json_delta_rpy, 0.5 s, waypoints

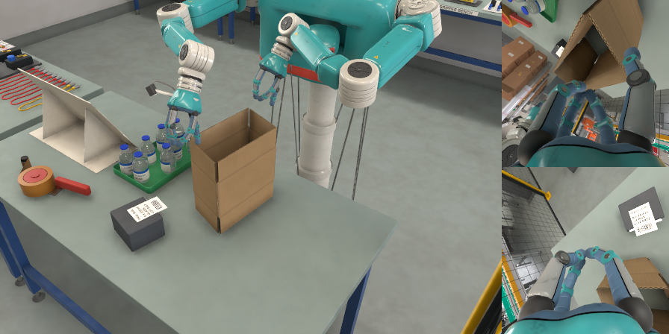R 649 -107 352, 59 11 -80, -81 2 -59, 86, tips 0 -7 124, 9 0 124, 0 92 111, -9 0 124. L 331 -63 349, 58 -17 -80, -77 20 -60, 68, tips 0 73 123, 8 0 124, 0 -8 124, -8 0 124. Base. Camera 1311 532 969, -67 -42 -61, -54 84 1

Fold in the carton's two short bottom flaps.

{"right": {"position": {"x": 19.7, "y": 12.8, "z": 1.1}, "rotation": {"roll": -5.5, "pitch": -3.4, "yaw": 6.6}, "grip": 0.67, "thumb": {"thumb_x": 0.0, "thumb_y": -0.4, "thumb_z": -0.1}, "index": {"index_x": -2.2, "index_y": 0.0, "index_z": -1.1}, "middle": {"middle_x": 0.0, "middle_y": -0.3, "middle_z": 0.4}, "ring": {"ring_x": 2.4, "ring_y": 0.0, "ring_z": -1.0}}, "left": {"position": {"x": 2.0, "y": 0.2, "z": 1.6}, "rotation": {"roll": -0.5, "pitch": -3.1, "yaw": 5.0}, "grip": 0.53, "thumb": {"thumb_x": 0.0, "thumb_y": 0.2, "thumb_z": -0.3}, "index": {"index_x": -1.4, "index_y": 0.0, "index_z": -0.6}, "middle": {"middle_x": 0.0, "middle_y": 1.7, "middle_z": -0.7}, "ring": {"ring_x": 1.5, "ring_y": 0.0, "ring_z": -0.3}}}
